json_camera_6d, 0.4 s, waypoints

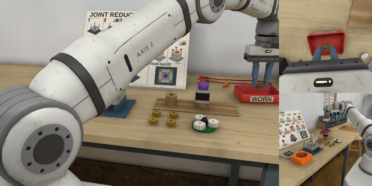R 391 -33 863, 1 94 35, -100 -2 7, 25. Base. Camera 334, -1 -94 -35
{"arm": {"position": [0.391, -0.033, 0.863], "rotation": [-0.076, 0.346, -0.935, -0.997, -0.020, 0.074], "gripper": 0.025}, "base": [0.000, 0.000, 0.000]}

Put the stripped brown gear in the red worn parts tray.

{"arm": {"position": [0.390, -0.027, 0.866], "rotation": [-0.076, 0.348, -0.935, -0.997, -0.018, 0.074], "gripper": 0.023}, "base": [0.000, 0.000, 0.000]}
